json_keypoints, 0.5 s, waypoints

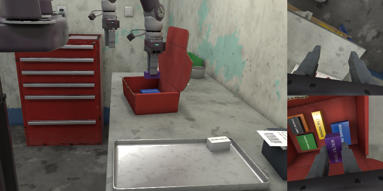R 466 39 119, 0 -1 -100, 1 100 -1, 29. L 337 349 181, 1 1 -100, -14 99 0, 60. Base. Camera 176 -943 358, 24 92 -32, 97 -24 3
{"right": {"points": [465.8, 40.4, 239.1, 466.1, 14.2, 119.5, 466.5, 63.0, 118.7]}, "left": {"points": [335.5, 348.6, 300.5, 331.3, 388.9, 180.7, 342.9, 309.6, 180.4]}, "base": [0.0, 0.0, 0.000]}

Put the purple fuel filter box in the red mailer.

{"right": {"points": [468.3, 57.3, 238.5, 468.9, 46.6, 118.6, 469.1, 66.6, 118.4]}, "left": {"points": [335.5, 348.0, 300.7, 331.4, 388.3, 180.8, 343.0, 309.0, 180.5]}, "base": [-0.2, -0.1, 0.000]}
